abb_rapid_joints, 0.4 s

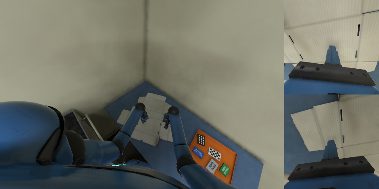R joints -18 15 80 2 -95 19, 505 -75 59, -1 3 -100, 3 100 3, 0. L joints -8 8 85 7 -92 -13, 480 129 39, -1 -12 -99, 36 92 -12, 0. Torso joints 771. Base. Camera 103 23 893, 61 19 -77, 30 -95 0
T_ROB_R: MoveAbsJ [-17.5,14.8,79.7,1.6,-94.6,19.5], vmax, fine, tool0;
T_ROB_R: g_MoveTo 0.0;
T_ROB_L: MoveAbsJ [-8.3,7.9,85.0,7.0,-92.2,-12.8], vmax, fine, tool0;
T_ROB_L: g_MoveTo 0.0;
Set_torso [771.2];
Set_base [0.0,0.0,0.0];

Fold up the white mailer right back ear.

T_ROB_R: MoveAbsJ [-9.9,24.5,62.4,2.5,-86.6,11.5], vmax, fine, tool0;
T_ROB_R: g_MoveTo 0.3;
T_ROB_L: MoveAbsJ [-8.4,7.9,85.1,7.0,-92.3,-12.7], vmax, fine, tool0;
Set_base [-0.1,0.0,0.0];
